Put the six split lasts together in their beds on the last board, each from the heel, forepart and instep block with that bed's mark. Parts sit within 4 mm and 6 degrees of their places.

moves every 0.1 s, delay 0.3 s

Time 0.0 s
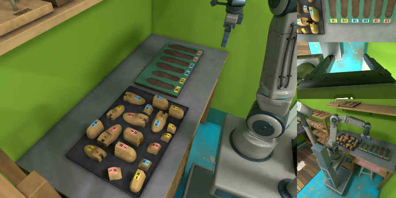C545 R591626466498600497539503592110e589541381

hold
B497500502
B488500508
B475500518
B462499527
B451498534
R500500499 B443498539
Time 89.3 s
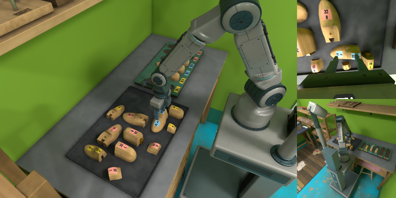C545 R515691407498600498552503586052e562554388

hold
R500504500
R500498500498498501500
R500492500498495501500
R501488501499488501500
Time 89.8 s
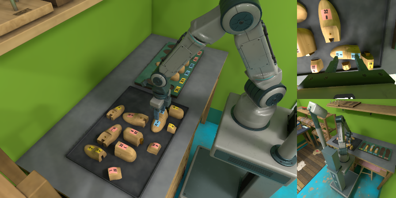C545 R515691407499600498552502586052e561554388

R501490501500480502500
R500494501501473503500
R500497502501470503500
R500498501500468502500
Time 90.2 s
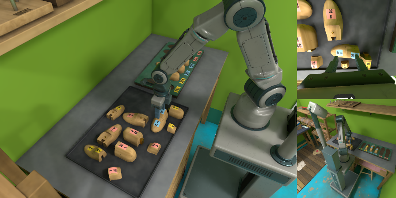C545 R515687407498600497541504591053e564552389

R500499501500468502500
R500499501500468503500
R501498501500468503500
R500498501499468503500
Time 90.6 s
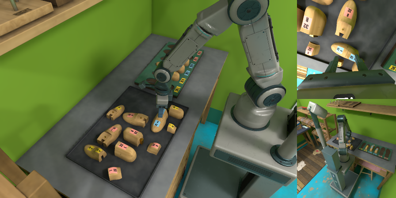C545 R515686408496600496498504600053e567550394

R500499501499468502500
R501500501498469502500
R501499500498469502500e502500513
R501500500498473502500
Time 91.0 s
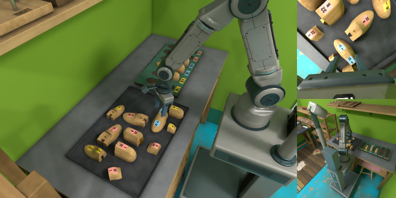C545 R515686409494600493453503588053e569549400

R501501500499478501500
R501504501499485501500
R500506501499491500500
R500506500500496500500
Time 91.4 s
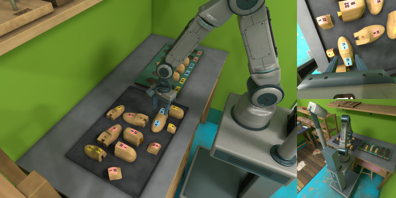C545 R515686409495599488421503562053e570549406

R500504500
R501502500
hold
hold
